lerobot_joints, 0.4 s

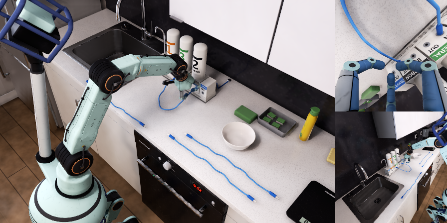R joints -3 15 87 7 42 -25, 596 55 994, 41 11 -90, 83 37 42, 25, tips 0 -23 133, 17 10 132, -17 9 133. Torso joints 160. Base. Camera -201 -886 2080, 41 58 -71, 81 -58 0
{"j1.pos": -3.1, "j2.pos": 15.1, "j3.pos": 87.5, "j4.pos": 7.1, "j5.pos": 41.8, "j6.pos": -24.7, "grip.pos": 18, "thumb_x.pos": 0.0, "thumb_y.pos": -23.5, "thumb_z.pos": 133.2, "index_x.pos": 16.6, "index_y.pos": 9.8, "index_z.pos": 132.3, "middle_x.pos": -16.7, "middle_y.pos": 9.4, "middle_z.pos": 132.5, "t1.pos": 160.4, "forward.pos": 0.0, "left.pos": 0.0, "turn_left.pos": 0.0}

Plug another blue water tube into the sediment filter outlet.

{"j1.pos": 1.9, "j2.pos": 12.9, "j3.pos": 87.2, "j4.pos": 15.0, "j5.pos": 50.9, "j6.pos": -47.7, "grip.pos": 16, "thumb_x.pos": 0.0, "thumb_y.pos": -19.6, "thumb_z.pos": 132.2, "index_x.pos": 16.1, "index_y.pos": 9.8, "index_z.pos": 132.4, "middle_x.pos": -16.5, "middle_y.pos": 9.8, "middle_z.pos": 132.0, "t1.pos": 160.4, "forward.pos": 0.2, "left.pos": 0.0, "turn_left.pos": 0.0}
